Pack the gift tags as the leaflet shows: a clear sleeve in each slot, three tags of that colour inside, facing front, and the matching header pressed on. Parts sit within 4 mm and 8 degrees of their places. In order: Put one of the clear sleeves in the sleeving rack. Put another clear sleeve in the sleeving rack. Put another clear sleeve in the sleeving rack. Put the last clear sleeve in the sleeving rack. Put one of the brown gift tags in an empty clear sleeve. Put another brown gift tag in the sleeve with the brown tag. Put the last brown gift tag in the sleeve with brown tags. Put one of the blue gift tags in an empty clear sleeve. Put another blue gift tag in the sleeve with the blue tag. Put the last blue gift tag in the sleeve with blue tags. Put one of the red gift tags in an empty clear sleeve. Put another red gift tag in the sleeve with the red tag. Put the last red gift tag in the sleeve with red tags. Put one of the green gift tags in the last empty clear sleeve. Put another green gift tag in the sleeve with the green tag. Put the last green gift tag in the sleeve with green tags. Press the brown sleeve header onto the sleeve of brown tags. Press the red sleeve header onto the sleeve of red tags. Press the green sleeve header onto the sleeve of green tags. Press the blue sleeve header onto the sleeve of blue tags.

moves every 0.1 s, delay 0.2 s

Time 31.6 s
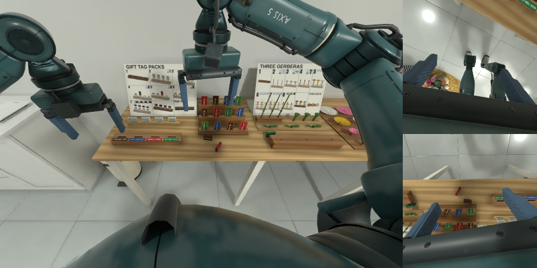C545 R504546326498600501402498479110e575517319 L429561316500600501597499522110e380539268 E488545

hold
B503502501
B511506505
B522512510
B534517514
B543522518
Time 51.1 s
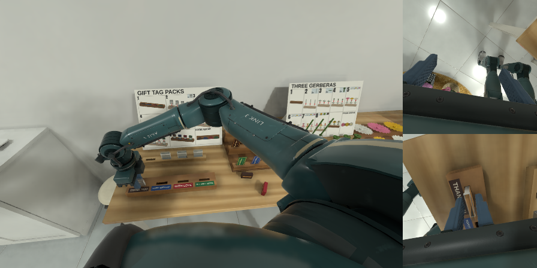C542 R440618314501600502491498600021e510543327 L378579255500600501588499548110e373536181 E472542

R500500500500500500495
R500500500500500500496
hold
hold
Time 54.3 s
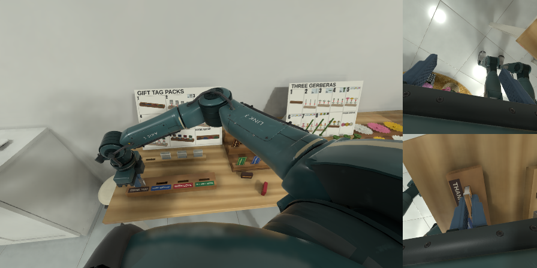C542 R439619314501600502491498600009e510543327 L378579255500600501588499548110e373536181 E472542

hold
hold
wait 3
R500491500
R500482500
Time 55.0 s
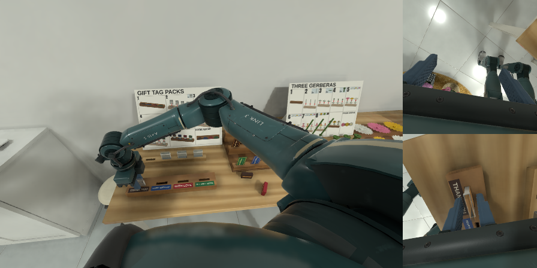C542 R439619314501600502491498600025e510543327 L378579255500600501588499548110e373536181 E472542

R500477500
R502479502
R509483514
R516488527
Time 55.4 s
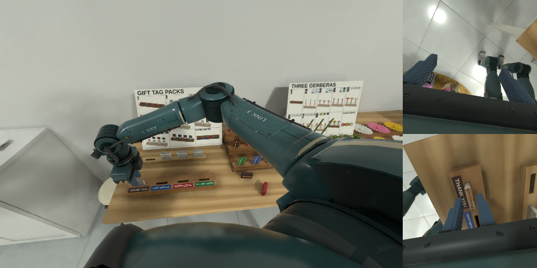C542 R439611314500600502491498600025e511539328 L378579255500600501588499548110e373536181 E472542

R519493534
R519497535
R519499534
R519499533
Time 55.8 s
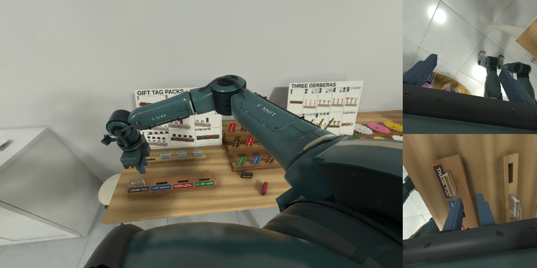C542 R446607325500600502491498600025e518536331 L378579255500600501588499548110e373536180 E472542

R520500533
R520501534
R518505532
R515508528
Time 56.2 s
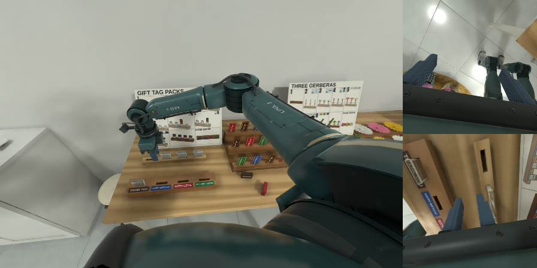C542 R454607340501600502491498600025e526536334 L378579255500600501588499548110e373536181 E472542

R509506517
hold
R499500500
hold
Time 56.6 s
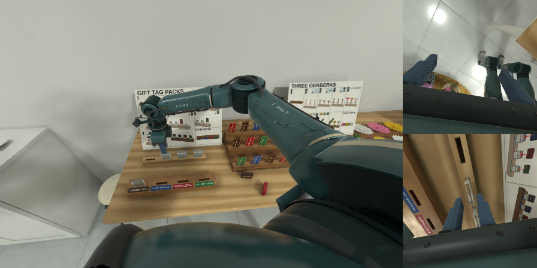C542 R459609349501600502491499600025e531538335 L378579255500600501588499548110e373536180 E472542

R500501500
R500507500500501500500
R499513499
R499516499
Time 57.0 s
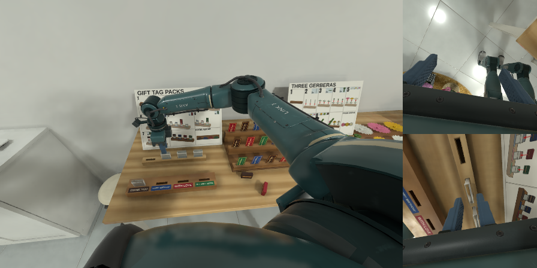C542 R459609349501600502491498600025e531538335 L378579255500600501588499548110e373536181 E472542

R499516500
R499516500
R499515499
R499510499
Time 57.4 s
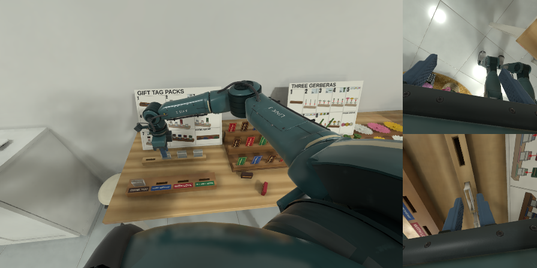C542 R459616349501600502492498600025e530541335 L378579255500600501588499548110e373536181 E472542

R500503500
hold
hold
R500500500500500500475
hold
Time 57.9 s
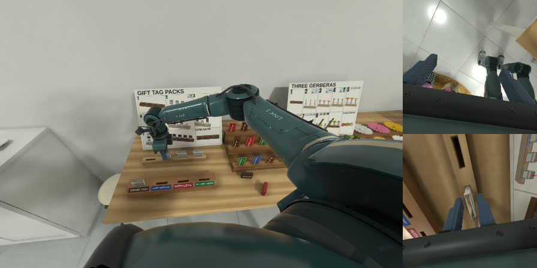C542 R459619349501600502492498600025e529543334 L378579255500600501588499548110e373536181 E472542

hold
hold
hold
hold
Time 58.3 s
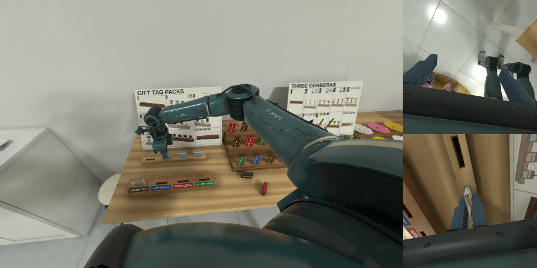C542 R459619349501600502492498600009e529543334 L378579255500600501588499548110e373536181 E472542

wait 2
R500494500
R500488500
R500485500
R499486499
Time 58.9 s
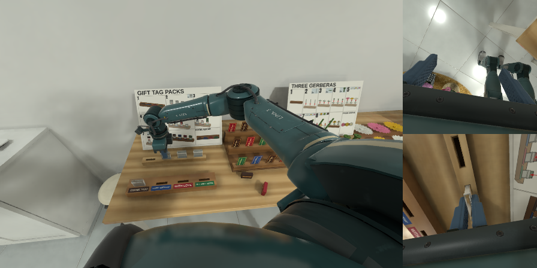C542 R459618349501600502492498600009e529543334 L378579255500600501588499548110e373536180 E472542

R500485493
R501485485
R501490475
R501497467
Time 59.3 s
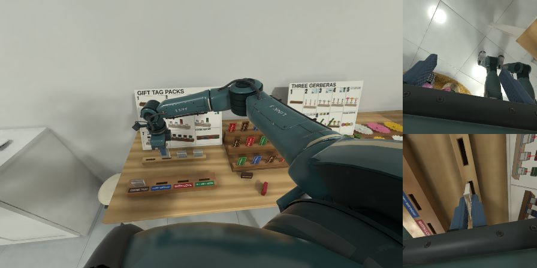C542 R459611347501600502492498600009e530540335 L378579255500600501588499548110e373536180 E472542

R501500463e499494500 Le500501500
R501501463
R501502461
R502502463500499500500
